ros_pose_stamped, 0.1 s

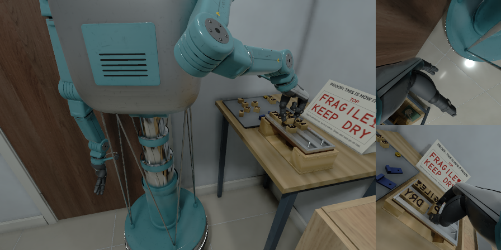R -24 -502 923, -1 1 -100, 27 -96 -1, 13, tips 15 27 124, 15 65 125, 7 45 63. L -74 278 542, -82 -3 -57, -54 -29 79, 96, tips 15 12 123, 21 -106 124, 4 -106 125. Base. Camera -648 -204 1268, 85 8 -52, 8 -100 -3
right_pose: {position: {x: -0.0241, y: -0.5020, z: 0.9229}, orientation: {x: -0.991, y: -0.137, z: 0.006, w: 0.005}}
right_gripper: {position: 0.0127}
right_thumb: {thumb_x: 0.0153, thumb_y: 0.0272, thumb_z: 0.1239}
right_index: {index_x: 0.0149, index_y: 0.0650, index_z: 0.1253}
right_middle: {middle_x: 0.0067, middle_y: 0.0448, middle_z: 0.0627}
left_pose: {position: {x: -0.0735, y: 0.2784, z: 0.5416}, orientation: {x: 0.716, y: -0.523, z: -0.364, w: 0.285}}
left_gripper: {position: 0.0960}
left_thumb: {thumb_x: 0.0152, thumb_y: 0.0120, thumb_z: 0.1231}
left_index: {index_x: 0.0212, index_y: -0.1057, index_z: 0.1242}
left_middle: {middle_x: 0.0041, middle_y: -0.1062, middle_z: 0.1253}
base: {forward: 0.0000, left: 0.0000, turn_left: 0.000}

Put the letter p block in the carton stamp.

right_pose: {position: {x: -0.0231, y: -0.5024, z: 0.9158}, orientation: {x: -0.991, y: -0.136, z: 0.005, w: 0.006}}
right_gripper: {position: 0.0000}
right_thumb: {thumb_x: 0.0163, thumb_y: 0.0396, thumb_z: 0.1205}
right_index: {index_x: 0.0172, index_y: 0.0536, index_z: 0.1218}
left_pose: {position: {x: -0.0737, y: 0.2786, z: 0.5418}, orientation: {x: 0.716, y: -0.522, z: -0.364, w: 0.285}}
